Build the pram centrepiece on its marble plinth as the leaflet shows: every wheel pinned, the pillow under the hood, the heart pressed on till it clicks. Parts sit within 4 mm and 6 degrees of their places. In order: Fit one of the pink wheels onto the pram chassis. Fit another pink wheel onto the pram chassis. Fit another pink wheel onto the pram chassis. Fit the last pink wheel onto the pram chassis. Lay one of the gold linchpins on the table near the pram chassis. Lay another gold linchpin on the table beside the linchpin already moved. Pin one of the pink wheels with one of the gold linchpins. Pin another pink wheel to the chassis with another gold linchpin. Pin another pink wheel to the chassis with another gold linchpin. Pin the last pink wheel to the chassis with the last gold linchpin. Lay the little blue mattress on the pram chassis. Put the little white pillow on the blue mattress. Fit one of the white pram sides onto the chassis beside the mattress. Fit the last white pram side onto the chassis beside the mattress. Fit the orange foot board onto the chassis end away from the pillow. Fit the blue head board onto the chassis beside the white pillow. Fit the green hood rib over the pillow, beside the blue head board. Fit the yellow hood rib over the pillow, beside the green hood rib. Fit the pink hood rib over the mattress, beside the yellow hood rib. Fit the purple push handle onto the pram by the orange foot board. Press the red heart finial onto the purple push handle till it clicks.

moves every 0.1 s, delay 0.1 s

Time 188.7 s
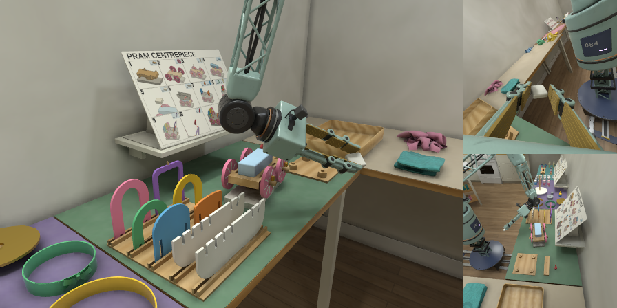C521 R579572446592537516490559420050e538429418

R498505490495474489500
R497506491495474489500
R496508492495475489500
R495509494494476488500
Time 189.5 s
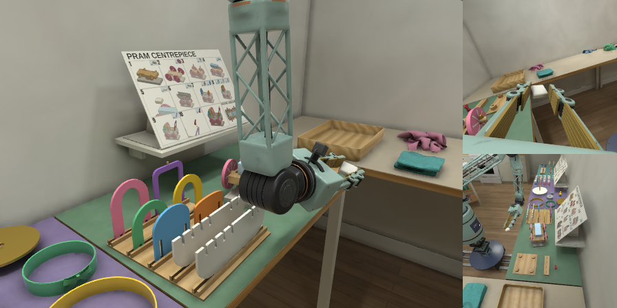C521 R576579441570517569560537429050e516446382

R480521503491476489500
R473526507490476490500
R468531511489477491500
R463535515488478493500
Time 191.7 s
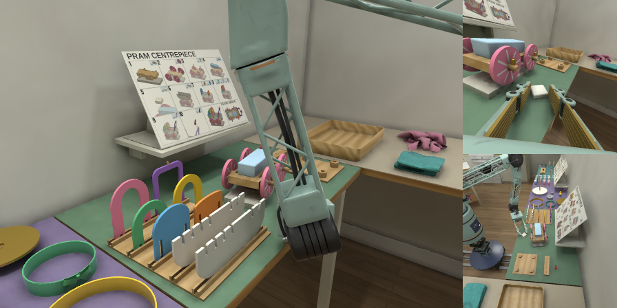C521 R547609450514532594599500486058e508467375

hold
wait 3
R499500493
R499500485500501501503
R498499481500502502503
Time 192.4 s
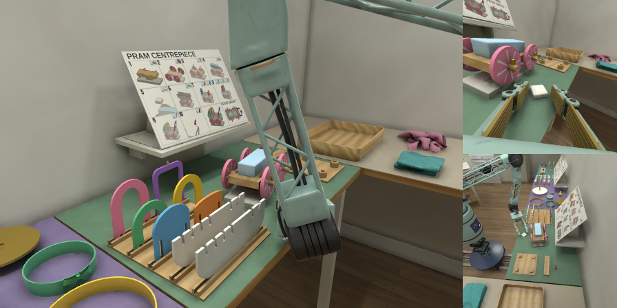C521 R547609450514532594599500486064e508467374

R499499483500503503503
R500498489500505506503
R501497495500507509495
R502496500500508510500
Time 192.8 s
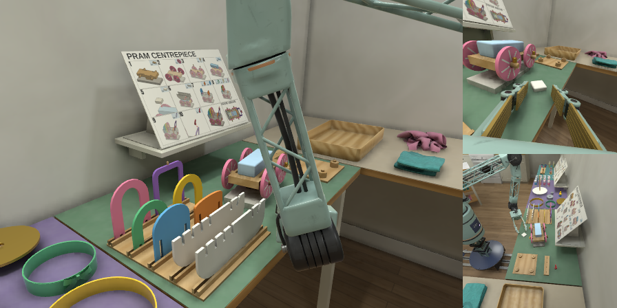C521 R547608443515533593598505482067e507466366

R502496500500508510500
R503496500500508510500
R503496500500508510500
R503496500501508509500
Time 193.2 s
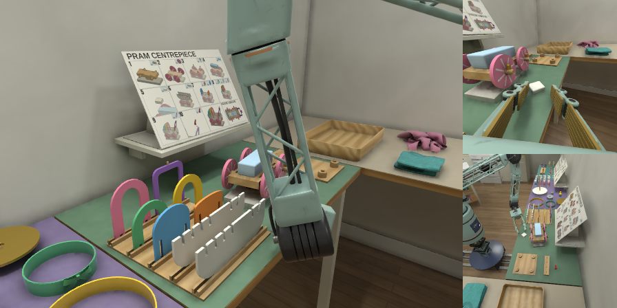C521 R548607442521535591594520471062e508461367

R502496500501508510500
R502497500501509510500
R503496500501509510500
R503496499501509511500
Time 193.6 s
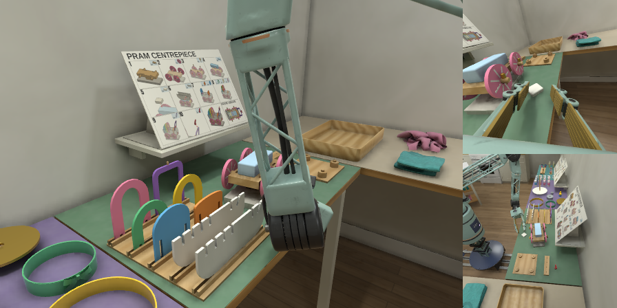C521 R549605442526537589585534461062e510457369

R503495499501510512500
R503495500501511512500
R503495500501511512500
R503495500501512514500
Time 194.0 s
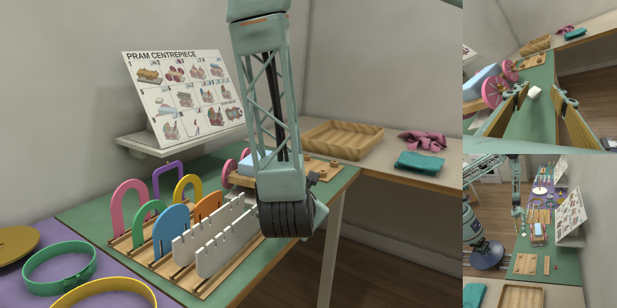C521 R550603442532540586572549450062e512452371

R503495500501513515500
R503494500502514514500
R504494500502514514500
R504495500502514514500
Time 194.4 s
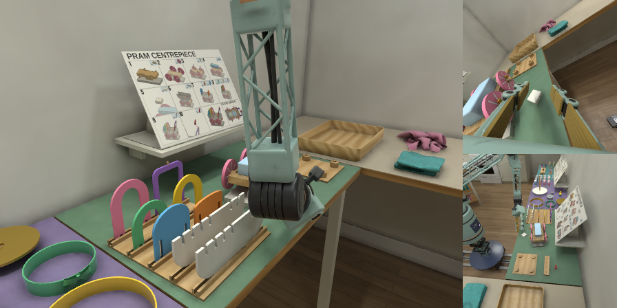C521 R551601442539545580550563441062e516445374

R504495500502514514500
R502495499503514514500
R503494500503515515500
R503495501503518517500
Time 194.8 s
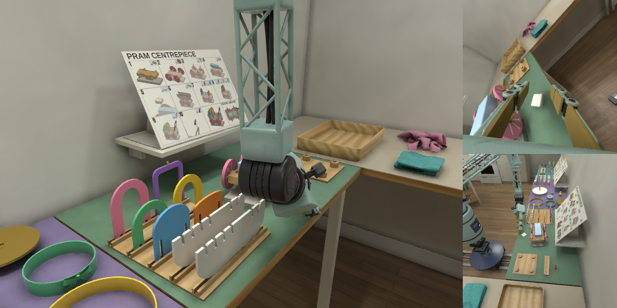C521 R553599442544551574523574436062e519438378

R503494502504521519500
R502495501504522519500
R502495502505524520500
R503495502505524520500
